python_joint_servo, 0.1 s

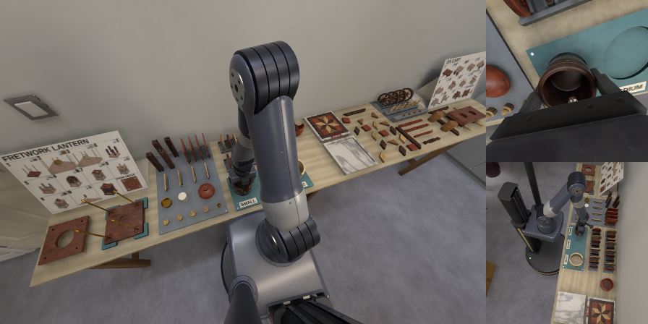R joints -15 39 122 1 18 7, 335 75 856, 0 0 -100, 12 -99 0, 90. Torso joints 552. Base. Head -12 57. Camera 9 140 1564, 53 -11 -84, -20 -98 0
arm.servo_j([-0.263, 0.684, 2.138, 0.013, 0.317, 0.130])
arm.gripper.move(0.090)
torso.move(0.552)
base.move(0.000, 0.000, 0.000)
head.move(-0.202, 1.001)

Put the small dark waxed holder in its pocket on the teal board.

arm.servo_j([-0.264, 0.681, 2.142, 0.005, 0.313, 0.133])
arm.gripper.move(0.080)
